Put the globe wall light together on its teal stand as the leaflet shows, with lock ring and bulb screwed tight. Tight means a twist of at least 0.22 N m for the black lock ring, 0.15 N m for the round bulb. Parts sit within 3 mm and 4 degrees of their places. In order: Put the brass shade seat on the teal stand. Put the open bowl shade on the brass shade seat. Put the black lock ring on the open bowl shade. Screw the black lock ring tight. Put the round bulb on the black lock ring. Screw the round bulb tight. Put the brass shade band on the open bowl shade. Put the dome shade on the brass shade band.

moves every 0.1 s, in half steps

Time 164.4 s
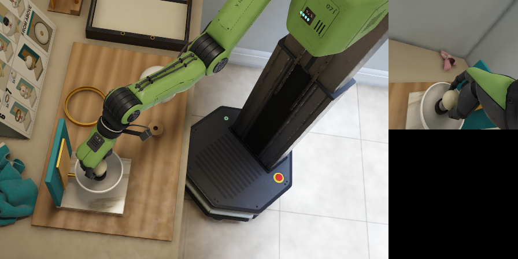C564 R479793355500600499430500429023t506519625i524569626m507545569r490542562e547754423

Rt512509499i492492498
Rt510510498i494491498
Rt505500500i496501500
Rt503497500i498503500
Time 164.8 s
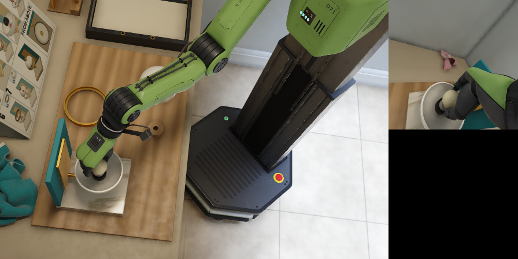C564 R480793355500600499430500429026t514517625i516572626m507545569r490542562e547754423

Rt501495500i499505500
Rt498497499i503503499
Rt490500500i510500500
Rt483505500i516496500
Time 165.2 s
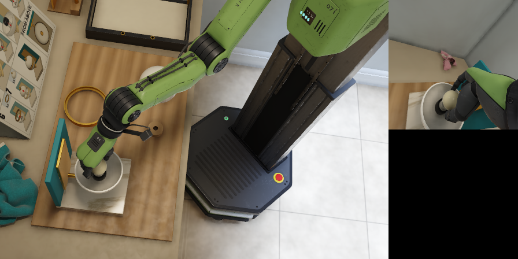C564 R480793355500600499430500429031t508514625i523575625m507545569r490542562e547754423

Rt482508500i517492500
Rt489509500i510492500
Rt499510500i502491499
Rt506511500i495490498
